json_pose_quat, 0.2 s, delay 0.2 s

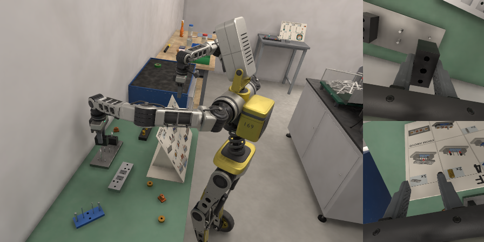R 366 5 302, 0 0 -100, -42 91 0, 44. L 531 435 157, 0 -1 -100, -50 87 -1, 30. Base. Camera -248 1038 910, 41 -73 -55, -83 -54 9
{"right": {"position": [0.366, 0.005, 0.302], "rotation": [0.001, 0.216, -0.976, -0.001], "gripper": 0.044}, "left": {"position": [0.531, 0.435, 0.157], "rotation": [0.002, 0.258, -0.966, 0.003], "gripper": 0.030}, "base": [0.000, 0.000, 0.000]}

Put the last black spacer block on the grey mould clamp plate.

{"right": {"position": [0.365, 0.004, 0.302]}, "left": {"position": [0.531, 0.449, 0.142], "rotation": [0.001, 0.215, -0.977, -0.001], "gripper": 0.019}}
